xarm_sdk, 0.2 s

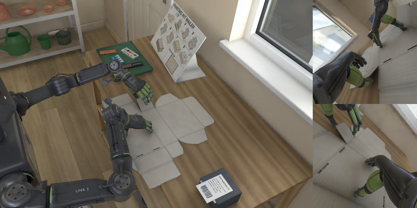R 535 9 815, 2 0 -100, 100 2 2, 96, tips 16 -10 123, 21 106 124, 4 106 125, -12 107 122, -28 104 102. L 640 158 838, 31 -41 -86, -21 85 -48, 46, tips 18 -16 125, 21 -78 125, 4 -78 125, -12 -78 122, -27 -80 109. Base. Camera 215 -768 1843, 33 62 -71, 89 -46 2
right.set_servo_cartesian([534.8, 8.5, 815.3, 178.9, -0.2, 91.3])
right.set_gripper_position(850)
right.move_thumb(15.6, -9.7, 123.3)
right.move_index(21.1, 105.7, 124.2)
right.move_middle(3.8, 105.9, 124.7)
right.move_ring(-12.5, 106.8, 121.6)
right.move_little(-28.1, 104.4, 102.2)
left.set_servo_cartesian([640.1, 158.1, 838.1, -150.7, 10.4, -160.1])
left.set_gripper_position(411)
left.move_thumb(17.8, -16.3, 124.9)
left.move_index(21.0, -77.6, 125.1)
left.move_middle(4.1, -77.9, 125.0)
left.move_ring(-12.4, -78.0, 121.6)
left.move_little(-27.4, -80.0, 109.0)
base.move(0.0, 0.0, 0.0)

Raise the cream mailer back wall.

right.set_servo_cartesian([534.9, 7.9, 800.6, 179.6, -0.2, 91.4])
right.move_thumb(16.6, -9.7, 123.3)
right.move_index(21.1, 105.6, 124.2)
right.move_middle(4.9, 105.4, 125.6)
right.move_ring(-12.6, 106.7, 121.6)
right.move_little(-28.2, 104.3, 102.2)
left.set_servo_cartesian([641.2, 145.0, 850.3, -158.4, 12.1, -164.6])
left.set_gripper_position(393)
left.move_thumb(16.8, -18.3, 123.9)
left.move_index(20.9, -77.7, 125.1)
left.move_middle(4.1, -77.7, 125.8)
left.move_ring(-12.4, -78.2, 121.7)
left.move_little(-27.3, -80.2, 109.0)
base.move(-0.1, 0.1, 0.0)
